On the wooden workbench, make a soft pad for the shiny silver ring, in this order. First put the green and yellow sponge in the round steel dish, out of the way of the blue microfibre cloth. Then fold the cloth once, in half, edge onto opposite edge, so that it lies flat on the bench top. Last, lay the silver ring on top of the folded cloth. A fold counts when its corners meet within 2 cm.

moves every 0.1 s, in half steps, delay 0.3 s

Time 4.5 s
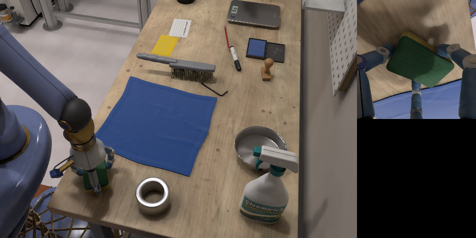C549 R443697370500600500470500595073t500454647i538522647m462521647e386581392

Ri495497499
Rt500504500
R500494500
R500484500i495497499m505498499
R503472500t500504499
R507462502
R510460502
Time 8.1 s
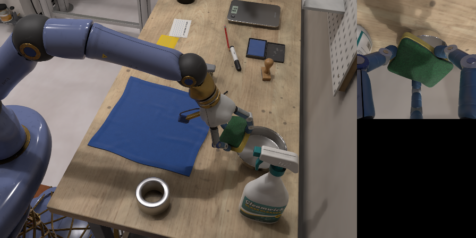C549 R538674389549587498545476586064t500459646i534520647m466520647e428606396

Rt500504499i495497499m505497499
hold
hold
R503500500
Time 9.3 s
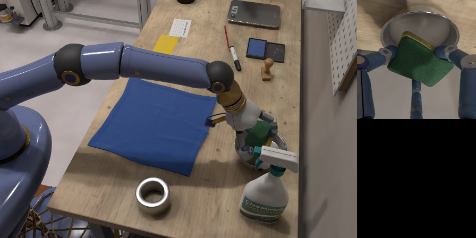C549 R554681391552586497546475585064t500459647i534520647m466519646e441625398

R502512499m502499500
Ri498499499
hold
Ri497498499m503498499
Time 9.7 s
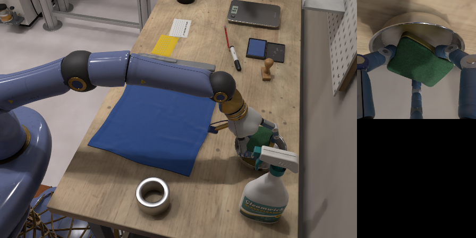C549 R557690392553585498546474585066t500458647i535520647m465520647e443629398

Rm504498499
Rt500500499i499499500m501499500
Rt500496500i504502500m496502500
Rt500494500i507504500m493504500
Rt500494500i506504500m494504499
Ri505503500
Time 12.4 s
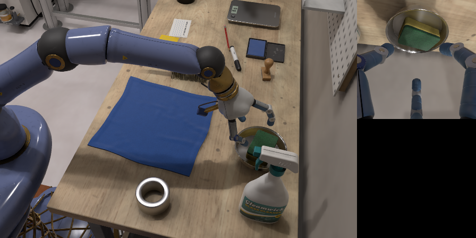C549 R549672393552585497547474584081t500452647i542524647m458525647e434613399

R398502513504536517500t500503500i496498500m504498500
R398502513504538517500t500509498i489494497m511494497e447458518
R397502514506538516500t500496502i505503503m495503503
R397502512509538516500i504503502m496503502
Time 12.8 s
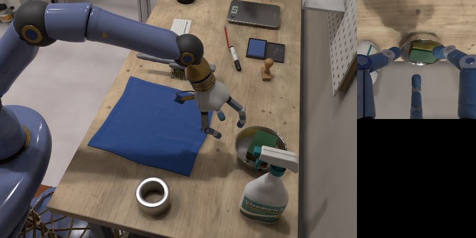C549 R532672395544589488565478573057t500464646i532518646m468518646e423601406

R397502512509538516500m494503502
R398502513509536516500
R398502513510536515500t500499500
R397502512512538514500i501500500
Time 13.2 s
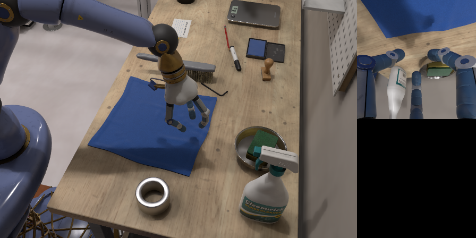C549 R506673398528594482586483547045t500469646i526515646m474515646e410591410

R397502512512538514500
R398508510512538511500
R398514510513538510500
R400522512515536511500
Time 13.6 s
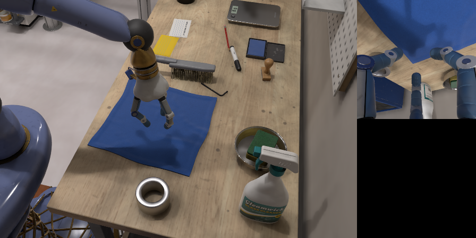C549 R483674400515598484597489521050t500467647i528517647m471516647e398585409

R404532511515536508500
R408542510515538508500
R413548509514534507500
R426550508510522505500
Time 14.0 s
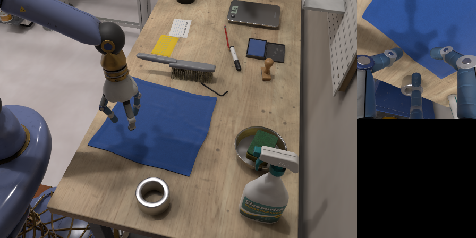C549 R463676403506599490600493495051t500467647i529517647m471516647e384580406

R438546508
R454536505
R467526504
R483514501500500500500
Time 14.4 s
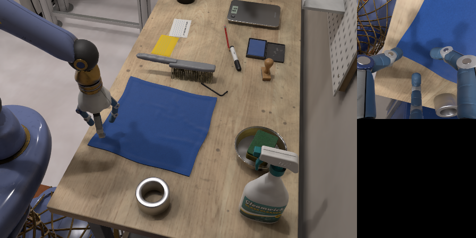C549 R442687405500600500595499469051t500467647i529517647m471516647e375579402

hold
hold
hold
R500502500t500503499i497498499m503498499
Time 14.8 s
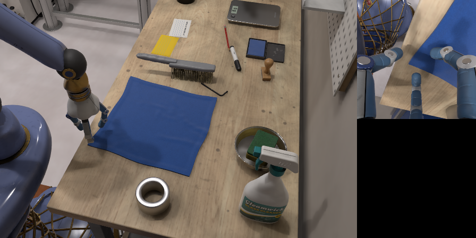C549 R434694406500600500595500468051t500467647i529517647m471516647e372579401

R500506503t500508498i490494497m510494497
R498510504t500503499i496498499m504498499
R498510504t500498501i502501501m498501501
R500510503
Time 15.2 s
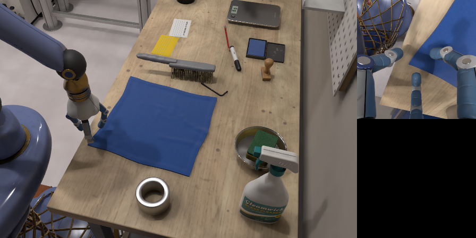C549 R434694406500600500595500468047t500469646i527516646m473515646e372579401

R500510503t500498501m497502501
R498510501
R498510501
R500512500
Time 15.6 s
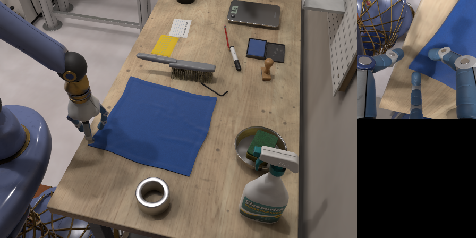C549 R434696407500600500595500468046t500469647i526515647m473515646e374579402

R500512500
R500510500
R500510500
R500512500
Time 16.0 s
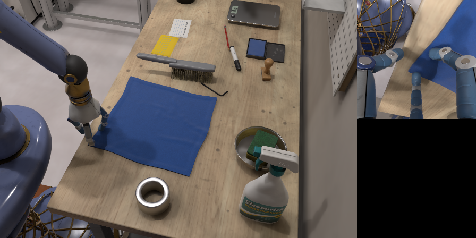C549 R434699407500600500595500468046t500469647i527515647m473515647e376579403

R500498500
hold
Rm500501501
Ri500501500
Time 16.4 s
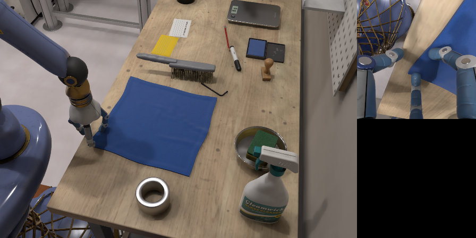C549 R434700407500600500595500468046t500469647i527515646m473515646e378579403

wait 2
Rt500504500i497499500m503498500
Rt500505500i496498500m505497500
Rt500505500
Rt500505500i496498500m505497500
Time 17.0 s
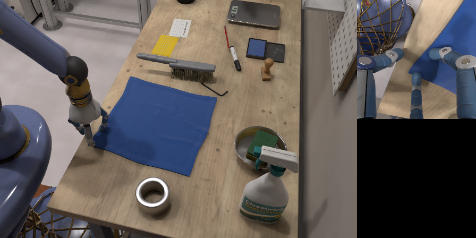C549 R434700407500600500595500468046t500469647i527516646m473515647e377579403

Rt500505500i496498500m505497500
Rt500505500i496497500m505497500
Rt500505500i496497500m505497500
Rt500505500i496497500m505497500
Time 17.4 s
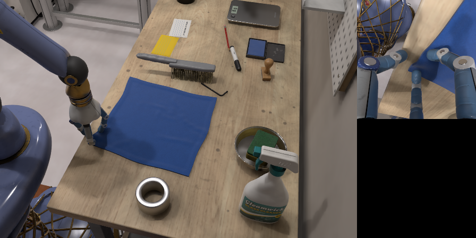C549 R434700407500600500595500468035t500476647i523514647m478512647e377579403

Rt500505500i496498500m505497500
Rt500505500i495498500m505497500
Rt500505500i495498500m505497500
Rt500505500i495497500m505497500
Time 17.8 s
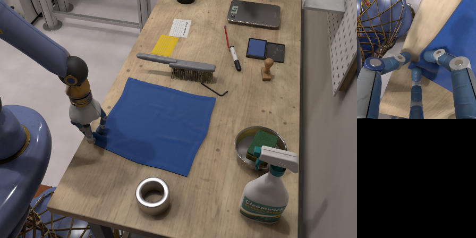C549 R434700407500600500595500468023t500482647i519511647m484509647e377579403

R500502500t500505500i495497500m505497500
R500504500t500505500i495497500m506497500
Rt500505500i494497499m506497499
R498506501t500506500i498499499m503499499
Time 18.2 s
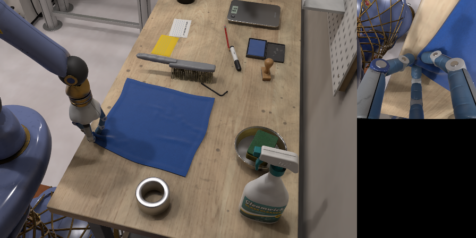C549 R434700407500600500595500468012t500488647i515509647m489506647e377579403

R498506501t500507499m502499498
Rt500509495i488493494m513493493
R500504500t500520486i473484482m528484480
Rt500530477i462479468m539477464
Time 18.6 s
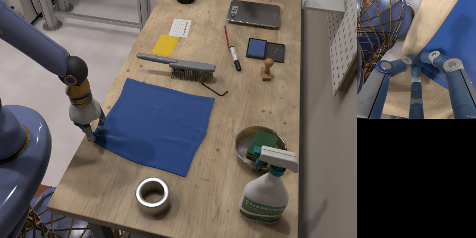C549 R434699407500600500595500468009t500492648i514508648m489506648e377579403

Rt500532475i461479464m540476460
R498504501t500531475
hold
hold
R500506500
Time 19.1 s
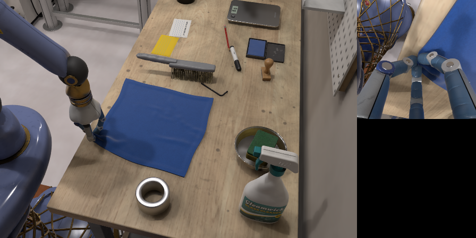C549 R434700407500600500595500468002t500494646i511505646m492505647e377579403

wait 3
R500492500
R500478500
R506460498
R515444495
R529438491
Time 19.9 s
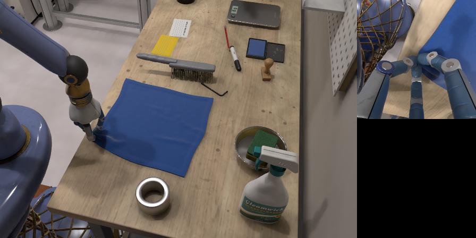C549 R434699407500600500595500468002t500495646i511505646m492505647e377579403

R544440486
R555446482
R564454480
R570466477
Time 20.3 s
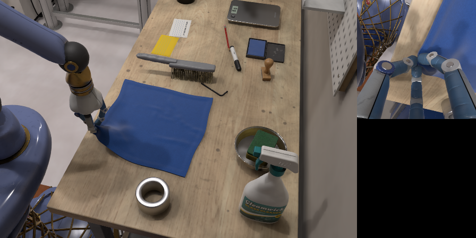C549 R439686406500600500595500468002t500495646i510505646m492505647e371578401

R574478476
R576492475
R577502474
R577512474
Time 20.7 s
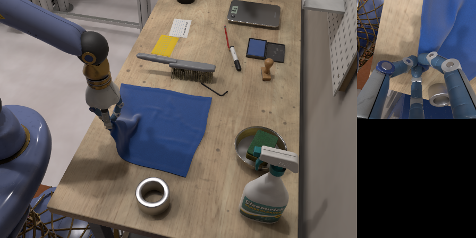C549 R453677401500600500595500468002t500495646i510505646m492505647e378579403

R573520475
R567524477
R561526479
R550524484
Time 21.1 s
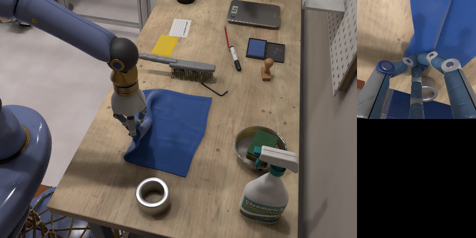C549 R470678395499600500595501468002t500495646i510505646m492505647e394583407

R535518489
R517508496
R504502499
hold
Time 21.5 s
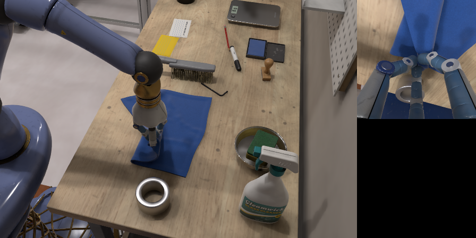C549 R482683391499600500595501468002t500495646i510505646m492505647e408590408

hold
hold
hold
hold
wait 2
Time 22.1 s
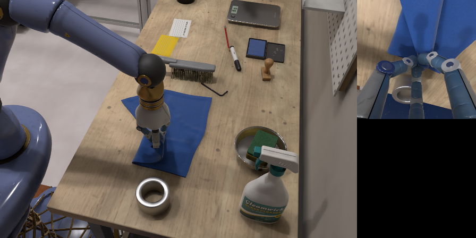C549 R483684391500600500595500468002t500495646i510505646m492505647e410591408

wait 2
R510508494
R519518489
R528528484
R531532481
R534534481
R533532483
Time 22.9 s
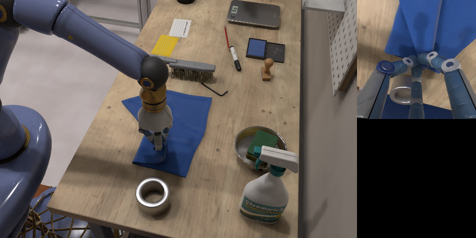C549 R485686390500600500595500468002t500495646i510505646m492505647e412593407

R527526488
R519520492
R510512497
hold
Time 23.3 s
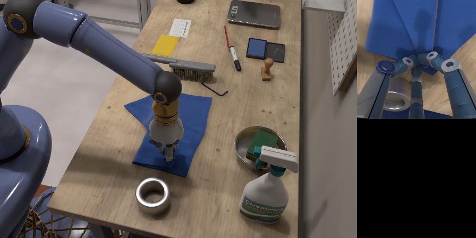C549 R492692386499600500595500468002t500495646i510505646m492505647e421599406

hold
hold
Rt500530477i463480466m539477462
Rt500517486i474487479m527484476
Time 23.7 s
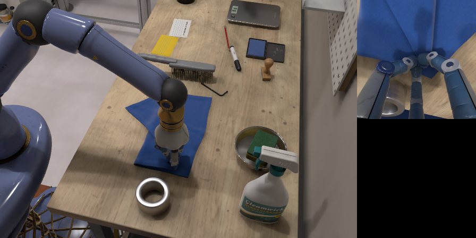C549 R495696384500600500595500468002t500495646i510505646m492505647e424601405

Rt500491497i499501495m501499494
Rt500476500i518512500m480512499
Rt500470502i521516502m476515501
Rt500476502i522515503m477515502
Rt500490500i510506501m490506501
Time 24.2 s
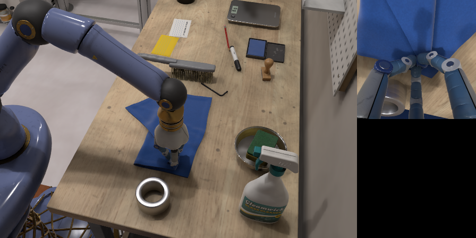C549 R495696384500600500595500468005t500492645i512503645m491504646e424601405

Rt500499500i502501500m498501500
hold
hold
R503498500
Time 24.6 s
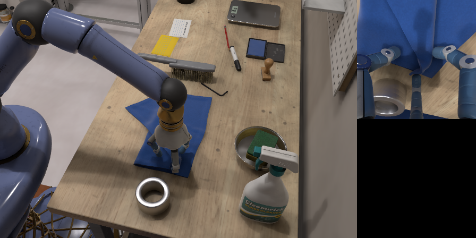C549 R495696384500600500595500468058t500463646i532518646m469518646e424601405

R513498494
R525500489
R538500483
R546500480
R550500478
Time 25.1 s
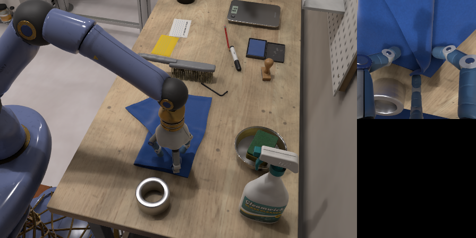C549 R496696384500600500595500468057t500464647i532518646m468518646e425602405

R551498480
R548494480
R544486481
R531470487
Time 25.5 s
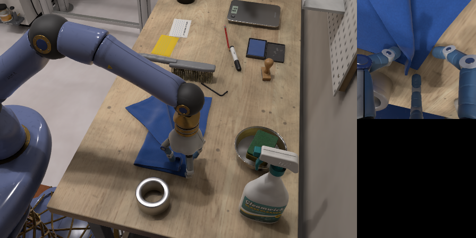C549 R506696380499600500595501468057t500464647i532518646m468518646e432610402

R519456494
R510450497
R506456498
R504474499
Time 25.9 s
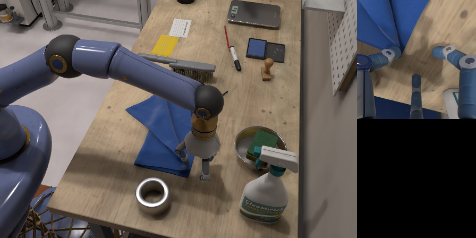C549 R515693376499600500595501468057t500464647i532518646m468518646e438619398

hold
hold
hold
R480498520500490500500t500503500i498499500m502499500
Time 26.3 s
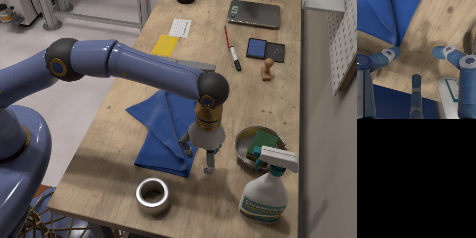C549 R517683375500600500595500468057t500464647i532518646m468518646e438619396

R460498539500478500500t500504499i495497499m505497499
R443494556500468500500t500515496i482489494m519489494
R432494566500462500500t500502500i498499500m502499500
R426494571500460500500t500497502i503502502m496502502
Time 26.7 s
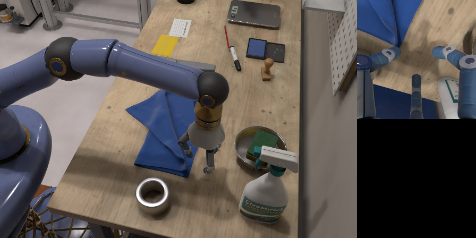C549 R516683376500600500595500469057t500464647i532518646m468518646e437617398

R423492573500458503500t500493502i508505503
R423494576500458503500
R424496575500458503500
R423498573500458503500
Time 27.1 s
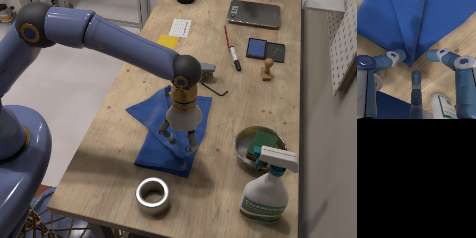C549 R501683391501600500600499498042t500470646i525514645m475514646e423601406

R423504573501458502500
R426516574501458502500
R429526568500460503500
R437534562500468503500
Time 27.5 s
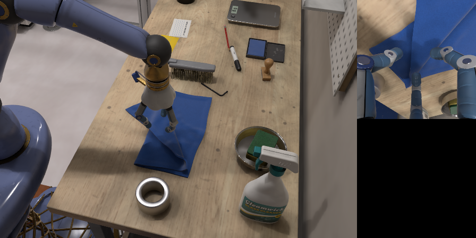C549 R484682407501600500595500530050t500467647i529517647m472516647e408590410

R448536550501478502500
R461528538501488502500
R472520526
R486512514
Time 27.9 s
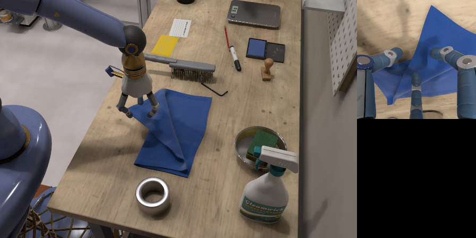C549 R469688422500600500582500557050t500467647i529517647m471516647e398585412

hold
R500500500
hold
hold
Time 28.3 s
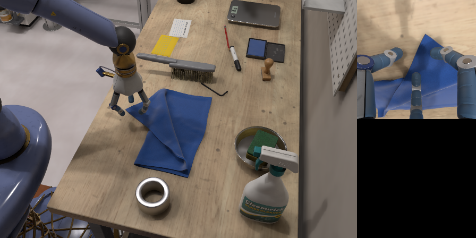C549 R463692428500600500579500561050t500467647i529517647m471516647e397585413

R499504498
R496508498500498500500
R495510497
R495510497500498500500
R497510497
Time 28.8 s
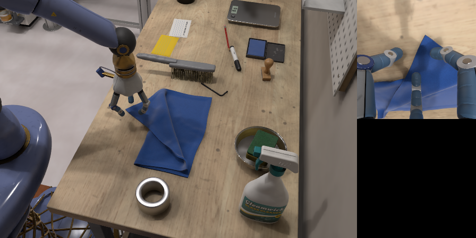C549 R462693428500600500579500561050t500467647i529517647m471516647e397585413

R497508497500498500500
R495510497
R496510498
R500510500
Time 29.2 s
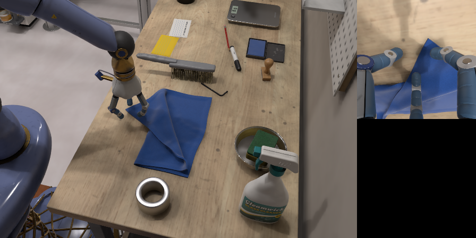C549 R461695428500600500578500562050t500467647i529517647m471516647e397585413

R500510500
R499510498
R500510500
R500512500
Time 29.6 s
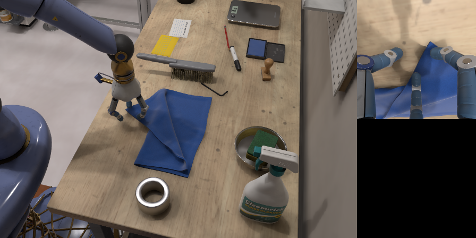C549 R461697427500600500578500563050t500467647i529517647m471516647e398586414

R500512500
R500500500m500501500
hold
hold
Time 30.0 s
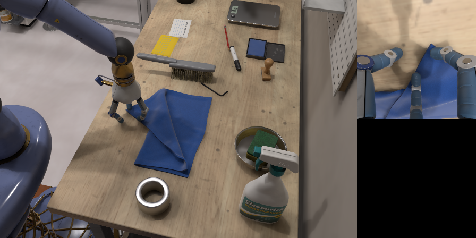C549 R461700427500600500578500563050t500467647i529516646m472516647e399586414

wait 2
Rm499501500
Rm500501500
R502500499t500505500i496498500m504498500
R507500496
R510502497t500505500i496498500m504498500
R510502497t500505500i496498500m504498500
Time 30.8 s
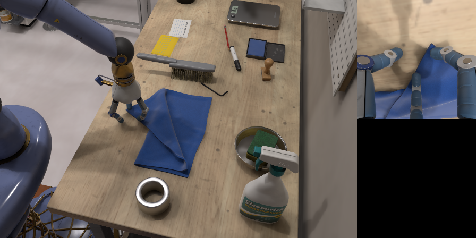C549 R461700427500600500578500563050t500467647i529516646m472516646e399586414

R512500495t500505500i496498500m504498500
R512500495t500505500i496498500
R510500497t500505500i496498500m503498500
R510500497t500505500i496498500m503498500
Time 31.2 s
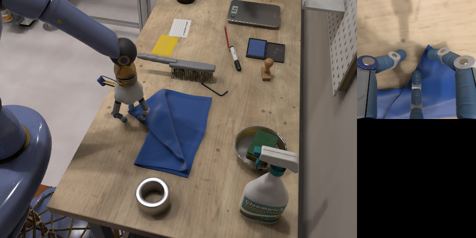C549 R463700427500600500578500563039t500473646i525514646m477513646e400587414

Rt500505500i496498500
R504502499t500505500i496498500m503498501
R502500499t500505500i496498500m503498501
Rt500505500i496498500m503498500
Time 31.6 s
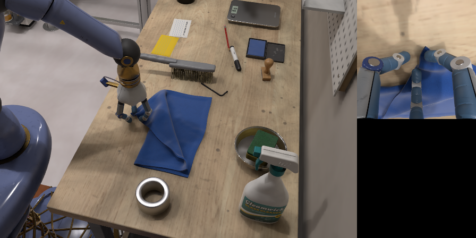C549 R465700426500600500578500563027t500480646i520511646m482511646e402587414

Rt500505500i496498500m504498500
Rt500505500i496498500m504498500
Rt500505500i496498500m504498500
Rt500505500i496498500m504498500
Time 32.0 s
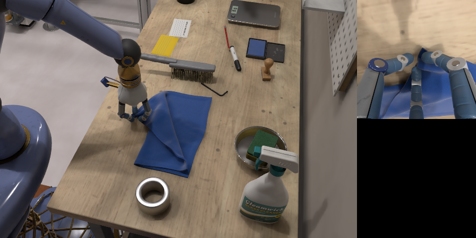C549 R465700426500600500578500563018t500486647i516509646m484509647e402587414

Rt500505500i496498500m505497500
Rt500505500i496497500
R500502500t500506500i495497500m505497500
Rt500506499i494497499m506497499
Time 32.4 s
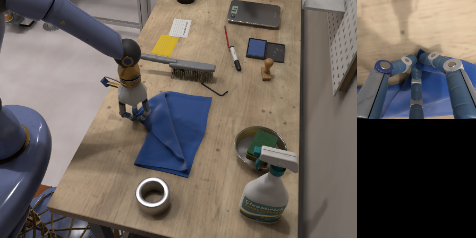C549 R465700426500600500578500563007t500493647i512507647m488507647e402587414

Rt500504498i495497498m505497498
Rt500518489i478487485m522487485
R503494500t500529479i465480470m535480470
R503480500t500535472i460477460m540477459
R514464501
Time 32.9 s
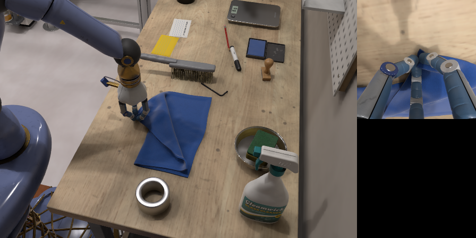C549 R465699426500600500578500563004t500495648i511507648m490506648e402587414

R530450501m538477461
R544446502t500532474i464482464
R555448503m530475465
R565462505m523475470
